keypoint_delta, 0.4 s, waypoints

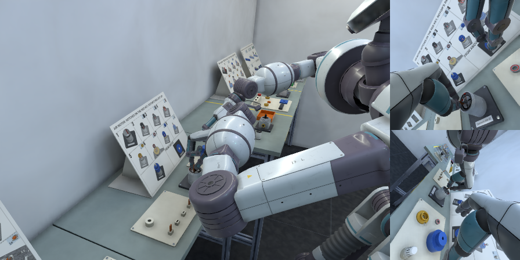R 90 565 1130, -42 90 9, -56 -17 -81, 119, tips 21 -14 152, 30 130 154, 6 130 154. L 12 586 914, -25 91 -32, 95 17 -27, 0, tips 21 -48 153, 25 -67 155, 9 -56 79. Camera 684, 1 44 90, 100 -2 0

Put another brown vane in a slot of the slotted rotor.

R500500500t500500500i500500500m500500500 L500507500500500500500500500t501493498i501507498m500500500
